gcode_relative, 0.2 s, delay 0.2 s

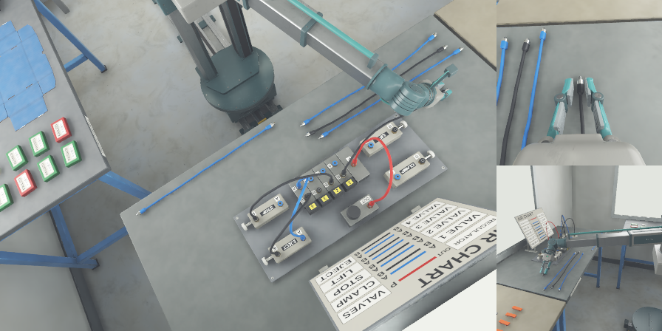R 892 406 27, -2 78 -63, 100 2 0, 21. Base. Camera 1158 -243 1066, -36 1 -93, 51 84 -19

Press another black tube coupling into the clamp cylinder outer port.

G91 G1 X-0.1 Y-0.1 Z-0.4 A0.0 B0.1 C-0.4 S20.8
